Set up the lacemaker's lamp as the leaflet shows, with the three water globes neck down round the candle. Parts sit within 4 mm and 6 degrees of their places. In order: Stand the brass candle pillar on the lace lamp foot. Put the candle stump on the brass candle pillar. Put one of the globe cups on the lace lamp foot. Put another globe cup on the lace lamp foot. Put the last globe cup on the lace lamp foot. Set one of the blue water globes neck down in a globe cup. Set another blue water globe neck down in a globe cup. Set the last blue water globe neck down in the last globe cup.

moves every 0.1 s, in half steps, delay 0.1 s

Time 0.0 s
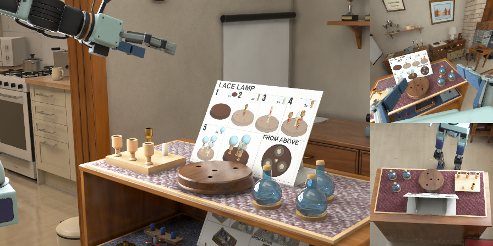C513 R481533582581535547553489416138e338489554

hold
R504500510
R511500524
R514506543498498502500
R511516564498496502491
R504526582498492504500
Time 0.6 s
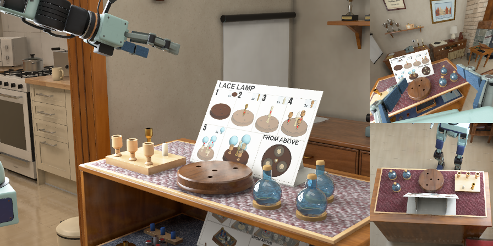C513 R483534589580536547554489417138e340488554

R498534594496486508484
R496538600495484512500
R494542600493482514492
R492544598493480512500
R490544599495480512490
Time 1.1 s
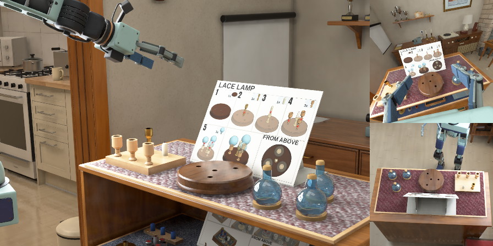C513 R482544615569546555566491425115e350485558

R488544601495480512500
R486544599493482512490
R484546597491482512500
R484546597491480512491
R484546595490482510500
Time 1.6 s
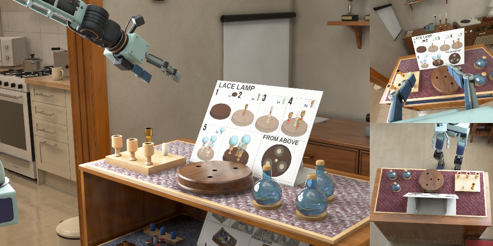C513 R479557642553558562579494439098e365482566

R482548595490482510490
R480546593490482510500
R478550595490480510490
R478550593490482508500
R476550591488482509491
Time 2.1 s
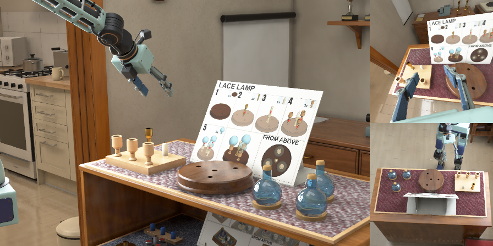C513 R473570668535569563589497454077e381483579

R474550593488482509500
R474552593488482509492
R474552591488484507500
R474552589488484505496
R476552589492488504500
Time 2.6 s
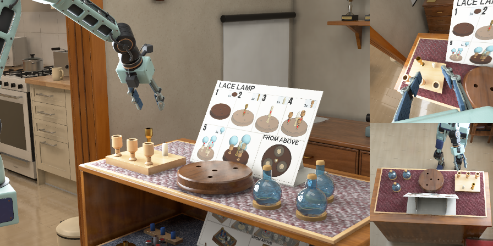C513 R466584693520578559595499469061e394489596

R478554591494492502500
R482550583498494500500
R487540571
R494530552
R498524538
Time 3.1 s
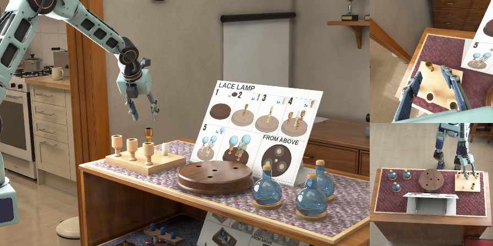C513 R461598715514581556597500475060e401499614

R501514522
hold
hold
hold
hold
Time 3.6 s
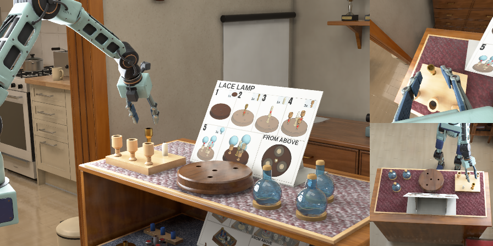C513 R461600719515581557597500475060e402502618

R502512506500500500503
R503526512500500500492
R503538520
R505544524500500500487
R505542526
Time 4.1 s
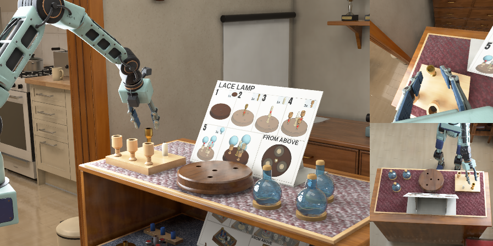C513 R461606722515581557597500475051e404505621

R505534522
R503526516
R503518512
hold
R500502502
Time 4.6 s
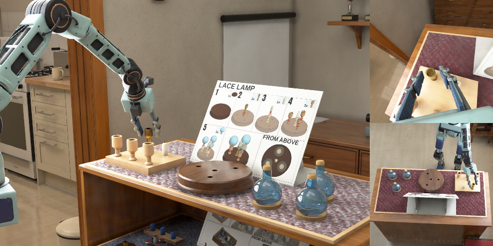C513 R462614727515581557597500475050e407511626

R500500500500500500465
hold
hold
hold
hold
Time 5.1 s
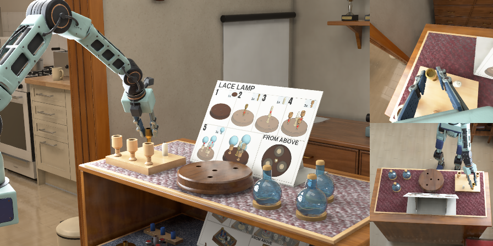C513 R462614727515581557597500475028e407512627

hold
hold
hold
R500484500
R500468500
R502452498
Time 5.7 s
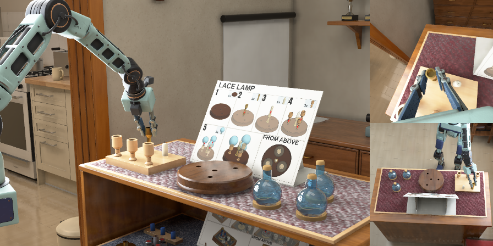C513 R463612727515581557597500475027e407511626

R504444490500502500500
R513440471500506500500
R522444451500508500500
R533454430500516500500
R542462414500524500500
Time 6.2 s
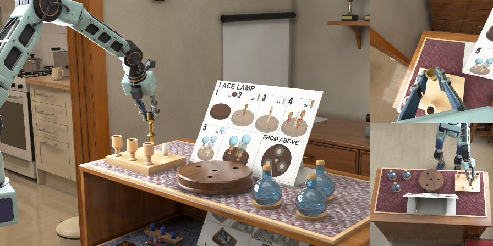C513 R466597719518581556595500470027e402504621

R542472410500526500500
R546478410498528500500
R546482412498528502500
R550484410500528500500
R554490410500528500500
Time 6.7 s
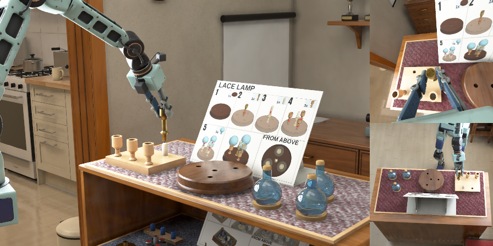C513 R479591695531581550585500447027e397495610

R558494411498528500500
R560498415498528500500
R564500417500528500500
R567504421500528500500
R571510421498530500500
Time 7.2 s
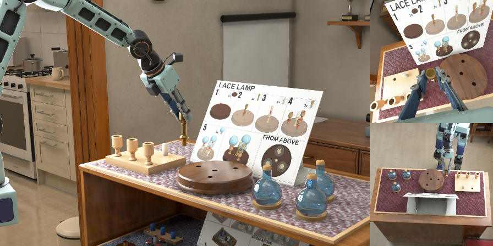C513 R495590672543581540568500427027e396493605

R569516427498526500500
R567520431500524498500
R559526441500518498500
R546532454500510500500
R527532475500504500500
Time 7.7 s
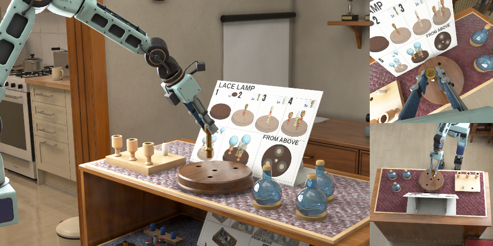C513 R512594655550581531552500415027e403496607

R516524489
R504514498
R500504500
hold
hold
hold
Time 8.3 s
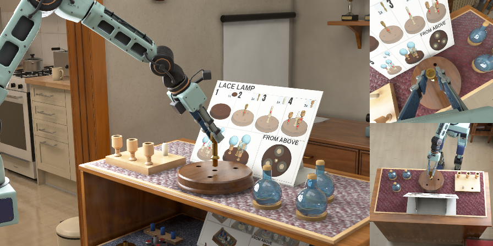C513 R516600651551581530551500414027e408499607

hold
R498502500
R498506502
R498508502
R500510500
R500510498
R500510498
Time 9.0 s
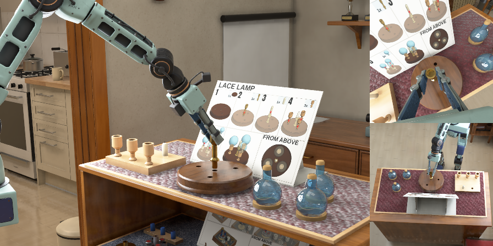C513 R516602652551581530551500414027e409499607

R500510500
R500512500
R500512500
R498512500
R498510500
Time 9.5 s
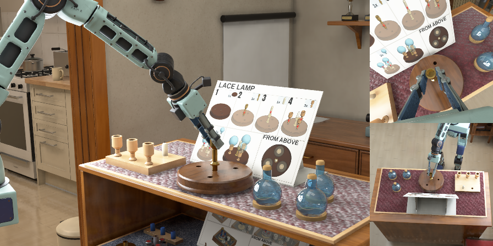C513 R516605652551581530551500414027e410500607

R500510500
R500510500
R500510500
R500510498
R500510500
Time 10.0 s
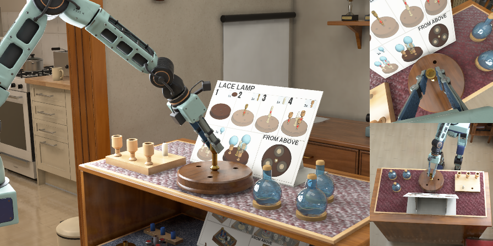C513 R516608652551581530551500414027e412501607

R500510500
R498510500
hold
hold
R500504500
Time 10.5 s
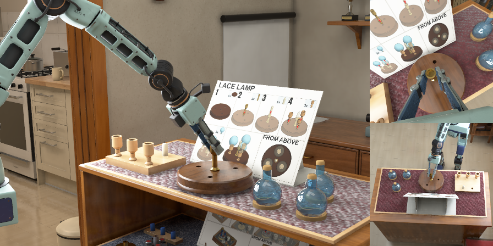C513 R516609652551581530551500414027e413501607

R500500500500500502521
hold
hold
hold
hold
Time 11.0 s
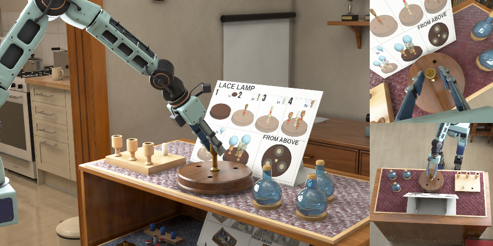C513 R516609652551581530551500414048e413501607

hold
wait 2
R488492495
R475486487
R465480484
R458478490500498500500
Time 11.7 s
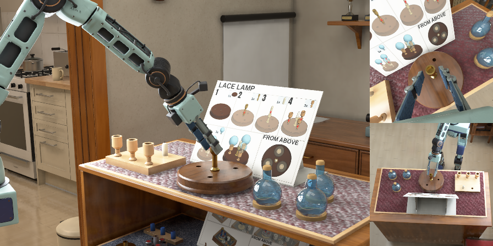C513 R512607650551581530551500414048e410499605

R448476510500492500500
R441478531498488500500
R436482555498482500500
R437486571500478500500
R439490577500476502500
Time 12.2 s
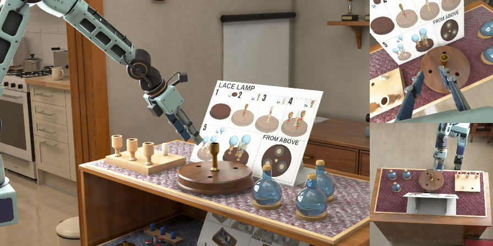C513 R497602657548581535560499420048e400493602

R440494583500474502500
R442500585500474500500
R444508587500474500504
R448514586500474500500
R452518588500474500500e519516519
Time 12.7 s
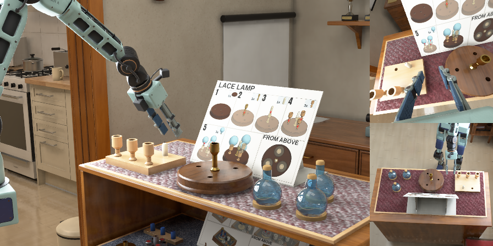C513 R481602680538581545577499436052e397493605

R460526586502478500500
R468530584502480500500
R479534573502486500500
R493532558
R500528542502498500503
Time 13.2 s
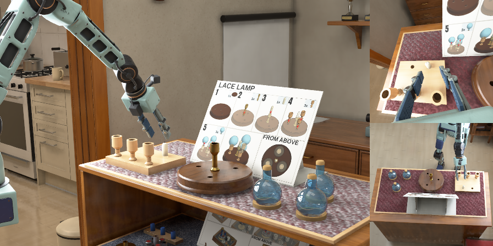C513 R472610701529581551587500450052e402499613

R505520526
R505510512500500500497
R504502502
hold
hold
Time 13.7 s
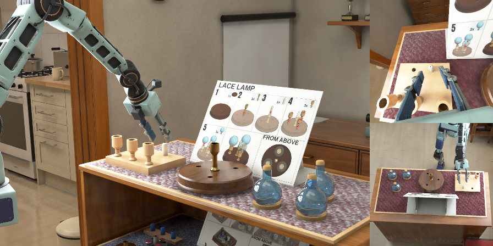C513 R473613706529581551587500451050e404504619

hold
hold
R502510506
R507520514500500500493
R511530520
R513534521
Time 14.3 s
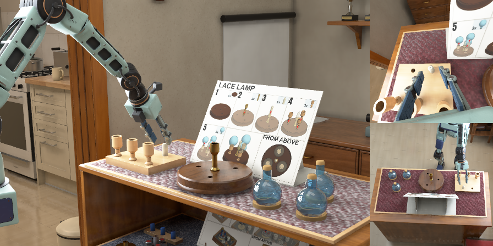C513 R473615707529581551587500451050e405505620

R511534520
R511528518
R509520514
R506514510
R502508506
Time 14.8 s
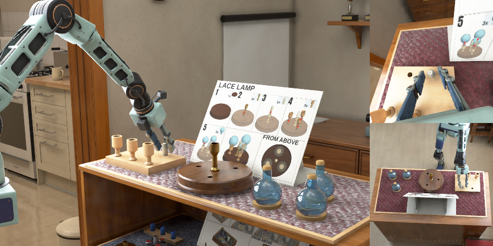C513 R476623712529581551587500451043e409512625

hold
hold
R500500500500500500467
hold
R500500500
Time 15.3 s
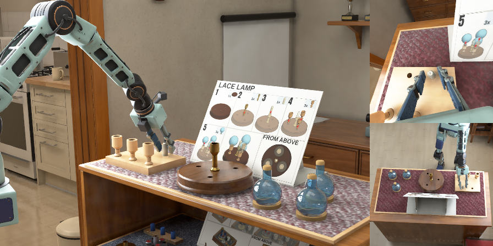C513 R477624713529581551587500451035e410513626

hold
hold
hold
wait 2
R500484500
R500466498
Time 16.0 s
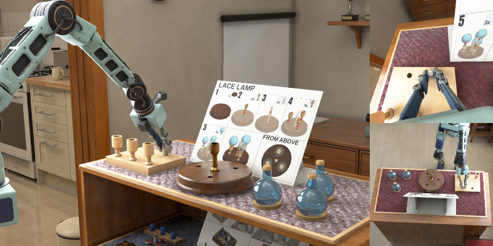C513 R477624713529581551587500451019e410513626

R504456492
R509454486
R527450467500502500500
R536448450500504502500
R545444438500510502500
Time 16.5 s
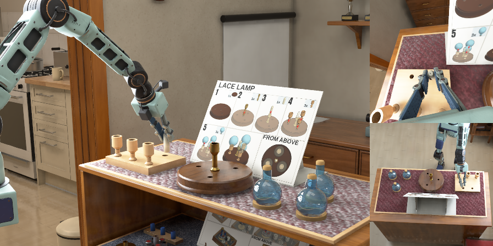C513 R479613710530581551587499450019e406508622

R553438428500518500500
R553440424500520500500
R553442422498522500500
R556446417498522500500
R556452417500522500500
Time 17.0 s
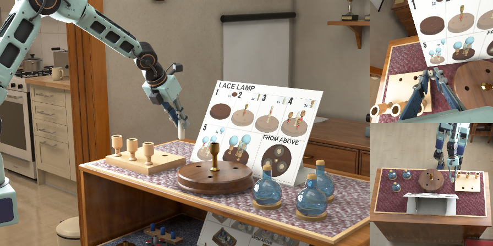C513 R493597690536581546578500438019e403500613

R556458411500522500500
R556464407498522500500
R554472408498522500500
R552482410500520500500
R545496420500514500500
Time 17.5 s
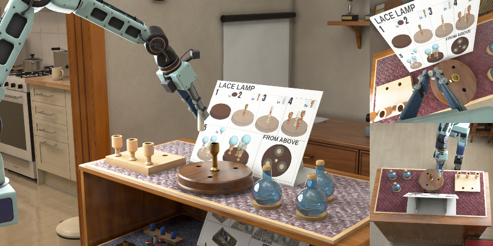C513 R508586667545581538564500423019e402496607

R533508436500508500500
R520520459
R509526480500502498500
R502518492498502498500
hold
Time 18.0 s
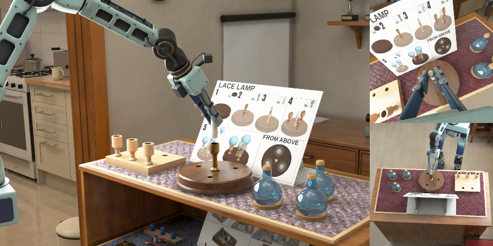C513 R516588652547581535559501419019e406496603

hold
hold
hold
R500502502
R500506502
R500508500
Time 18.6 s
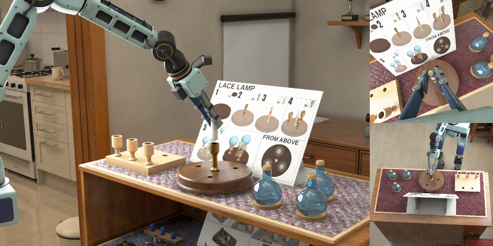C513 R516590652548581534558499418019e406496603

R500510498
R498510500
R498510502
R500510500
R500510500
